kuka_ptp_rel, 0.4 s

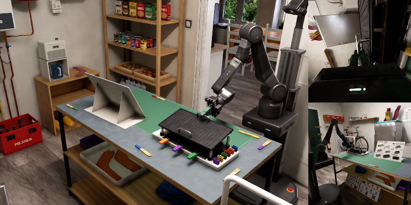R joints 27 38 106 143 41 -68, 625 -132 166, 95 -5 -30, -30 2 -95, 10. Torso joints 445. Base. Camera 1826 693 875, -65 -65 -40, -71 70 1

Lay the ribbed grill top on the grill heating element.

PTP_REL {A1 0.82, A2 2.64, A3 1.74, A4 1.44, A5 3.27, A6 -3.11}
GRIP(0.5)
